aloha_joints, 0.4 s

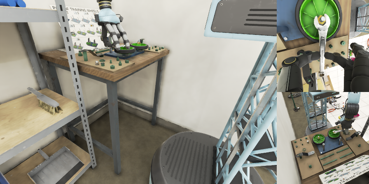R joints -26 46 -36 111 38 49 163, 624 1 874, -19 6 -98, -94 28 20, 9, tips 0 -19 158, 30 95 176, 0 14 161, -30 95 176. Torso joints 526. Base. Camera 149 586 1012, 40 -78 -49, -88 -48 3
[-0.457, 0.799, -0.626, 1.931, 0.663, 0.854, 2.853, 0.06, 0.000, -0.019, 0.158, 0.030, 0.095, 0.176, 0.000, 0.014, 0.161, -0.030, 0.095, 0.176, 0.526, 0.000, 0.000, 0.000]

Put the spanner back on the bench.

[-0.445, 0.797, -0.625, 1.926, 0.678, 0.865, 2.865, 0.00, 0.000, -0.011, 0.154, 0.030, 0.095, 0.176, 0.000, 0.000, 0.152, -0.030, 0.095, 0.176, 0.526, 0.000, 0.000, 0.000]
